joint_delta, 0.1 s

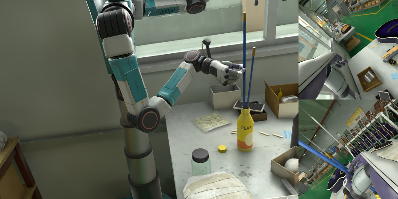R joints 4 8 -34 121 -72 -91 151, 471 -188 339, 98 -18 -10, -19 -98 -7, 0, tips 17 39 103, 20 54 102, 7 32 70, -8 28 65, -17 31 57. L joints 84 12 -48 78 41 -103 43, 634 32 534, 0 0 -100, -100 0 0, 93, tips 15 10 122, 21 -103 119, 4 -105 123, -13 -106 119, -28 -102 98. Torso joints 546. Camera 146 -1129 751, -4 89 -45, 99 -2 -14

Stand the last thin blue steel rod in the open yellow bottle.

R480511493454487517554501t503516490i503486489m500500500r500500498l500500501 L500500500500500500500500
